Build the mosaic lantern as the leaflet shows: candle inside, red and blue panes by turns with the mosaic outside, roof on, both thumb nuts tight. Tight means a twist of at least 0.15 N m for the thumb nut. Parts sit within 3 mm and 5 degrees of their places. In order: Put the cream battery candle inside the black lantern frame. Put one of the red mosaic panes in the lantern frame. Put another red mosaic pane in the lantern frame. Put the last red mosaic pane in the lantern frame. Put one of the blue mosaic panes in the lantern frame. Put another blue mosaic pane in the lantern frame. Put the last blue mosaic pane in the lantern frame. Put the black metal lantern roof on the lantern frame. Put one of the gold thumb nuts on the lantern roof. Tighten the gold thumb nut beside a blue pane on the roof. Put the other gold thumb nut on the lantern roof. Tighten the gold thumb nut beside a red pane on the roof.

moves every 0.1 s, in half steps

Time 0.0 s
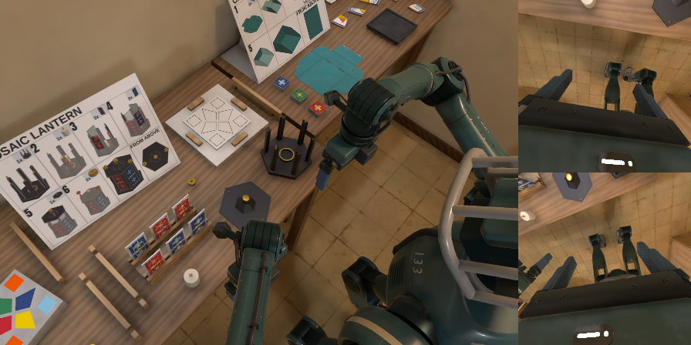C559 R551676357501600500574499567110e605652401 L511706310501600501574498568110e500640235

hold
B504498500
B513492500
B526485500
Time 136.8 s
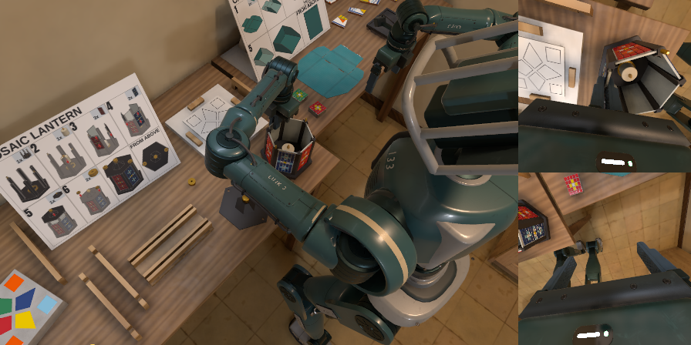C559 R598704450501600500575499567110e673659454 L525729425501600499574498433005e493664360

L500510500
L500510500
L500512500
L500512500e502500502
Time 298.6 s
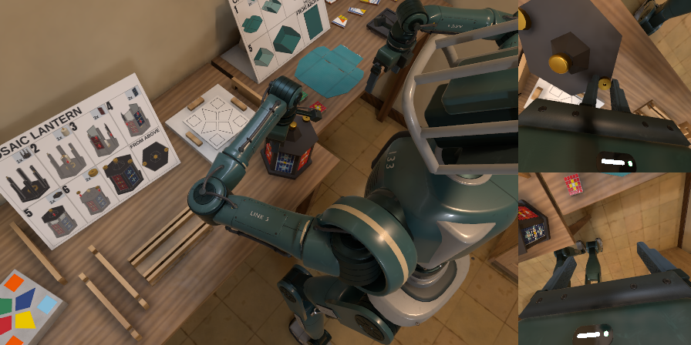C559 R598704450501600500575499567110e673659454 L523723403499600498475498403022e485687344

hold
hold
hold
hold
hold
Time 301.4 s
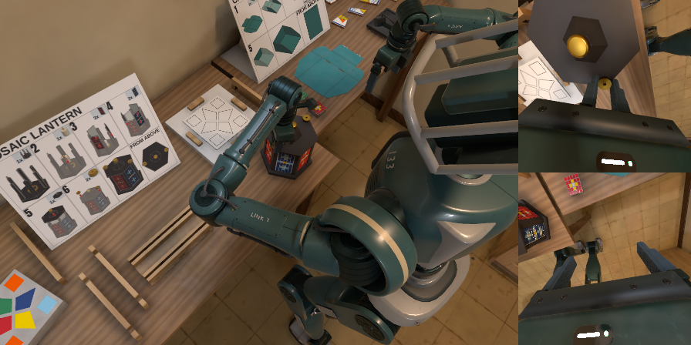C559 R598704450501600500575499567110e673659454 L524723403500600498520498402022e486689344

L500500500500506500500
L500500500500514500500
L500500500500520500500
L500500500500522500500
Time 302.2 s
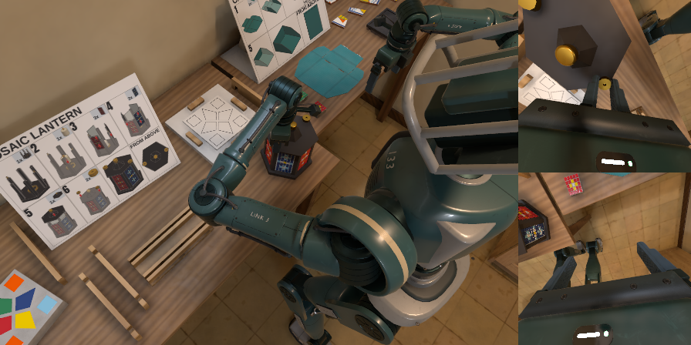C559 R598704450501600500575499567110e673659454 L523723403499600498493498400021e486688344

L500500500500522500500
L500500500500522500500
L500500500500496500500
hold
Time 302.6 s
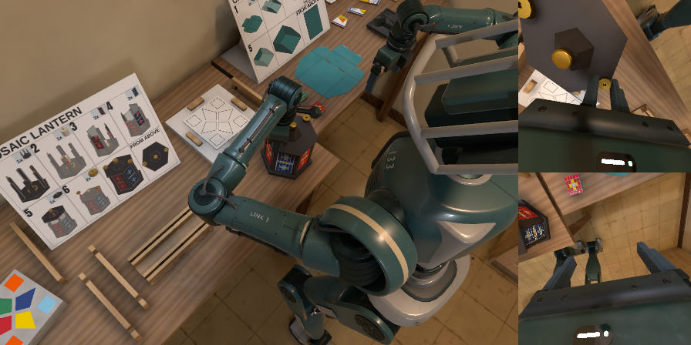C559 R598704450501600500575499567110e673659454 L523723403499600498488498401021e486687344

hold
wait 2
L500500500500498500514
hold
hold
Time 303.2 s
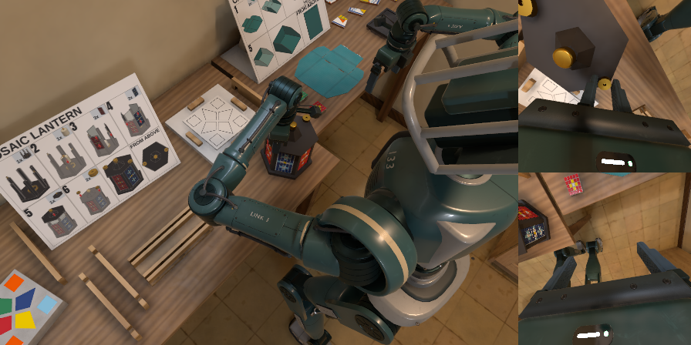C559 R598704450501600500575499567110e673659454 L523723403499600498489498401030e486688344

hold
hold
hold
L500484500e494480501
L498466498500500500505e487458501
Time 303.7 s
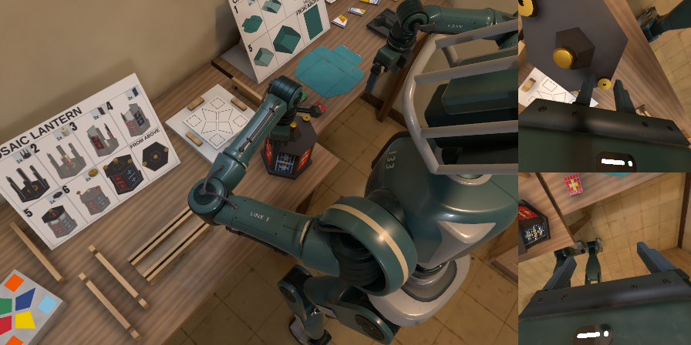C559 R598704450501600500575499567110e673659454 L523722403499600498489498401035e485686344

L500446500e485430505
L500430498500500500510e485406505
L497428487500496500500e484410490
L490438471500490500508e483432476
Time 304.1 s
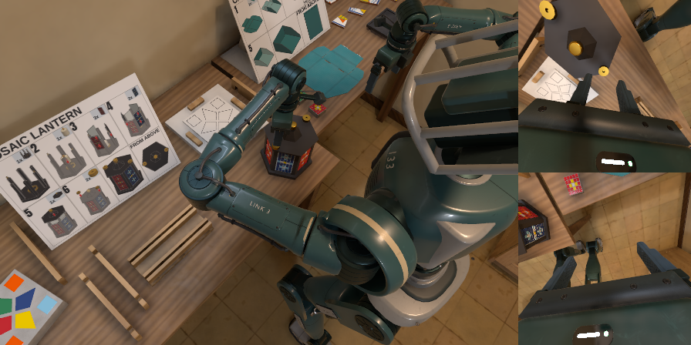C559 R598704450501600500575499567110e673659454 L523708402499600498491498400045e482668343

L479456450500482500500e479446450
L470474432498474498509e474462426
L467486421498470498500
L466490416500468500510
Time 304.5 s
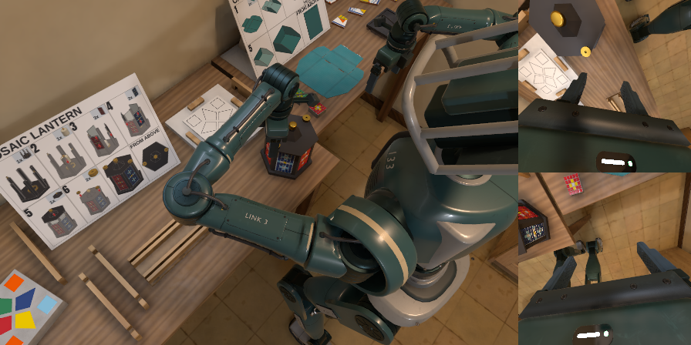C559 R598704450501600500574499567110e673659454 L518702390500600498506498400062e476660329

L468490417500468500500
L468490417498468500510
L467490419498468500500
L469490419500468500509
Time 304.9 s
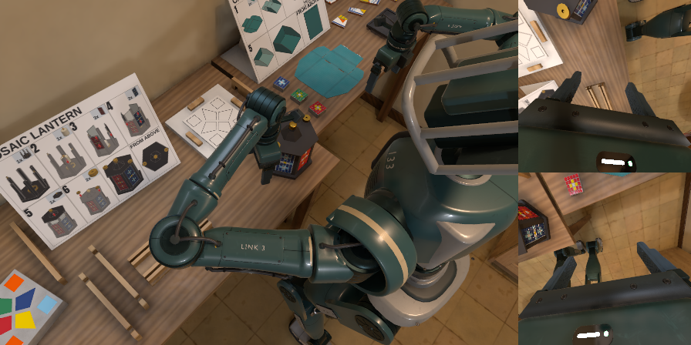C559 R598704450501600500575499567110e673659454 L510699369500600498533498406081e474660308

L470490417498470500500
L468490417498470502509
L469492419498468500500
L469492421500468500509
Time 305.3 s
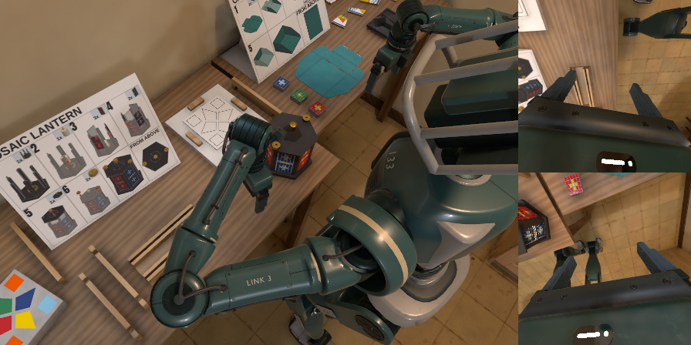C559 R598704450501600500575499567110e673659454 L504697351501600498555498417098e477661285

L467492421498470500500
L466492425498472500504
L474494443500478500500
L484496462500484500500
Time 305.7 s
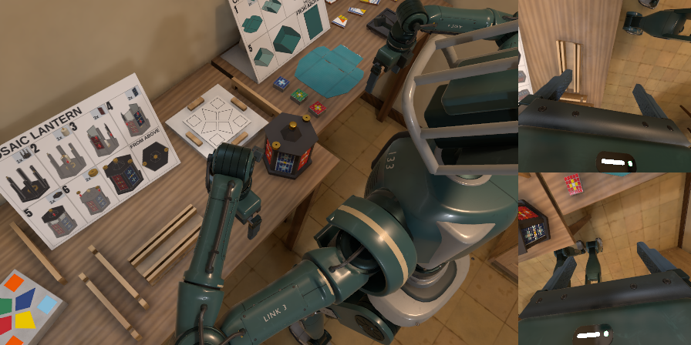C559 R598704450501600500575499567110e673659454 L497695336502600499571498430110e486662266

L492498482
L497500495498498502500
L498500500
hold
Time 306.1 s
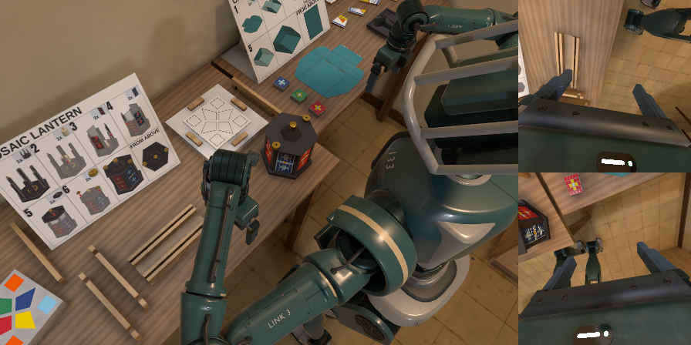C559 R598704450501600500575499567110e673659454 L496695333501600498574498433110e488662264

hold
hold
hold
hold
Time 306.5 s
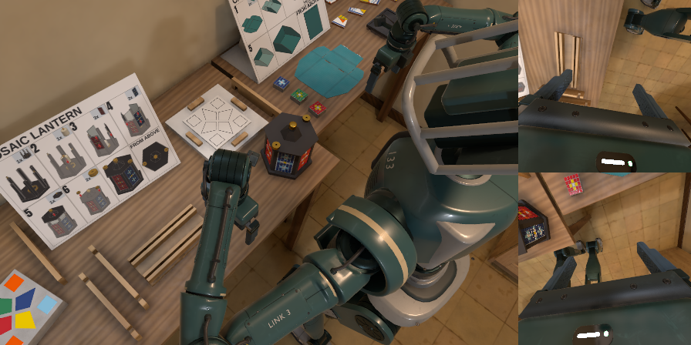C559 R598704450501600500575499567110e673659454 L496695333501600498574498432110e488662264

hold
hold
hold
hold
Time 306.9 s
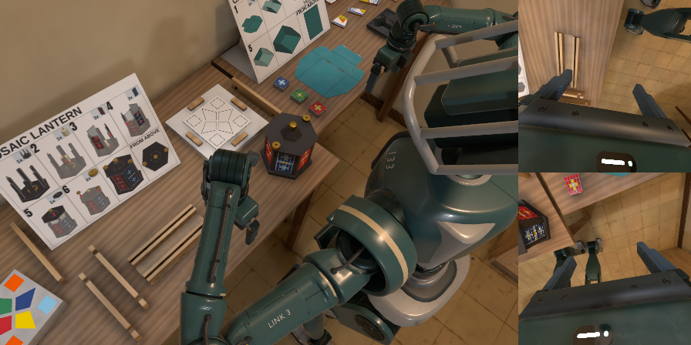C559 R598704450501600500574499567110e673659454 L496695333501600498574498432110e488662264

done
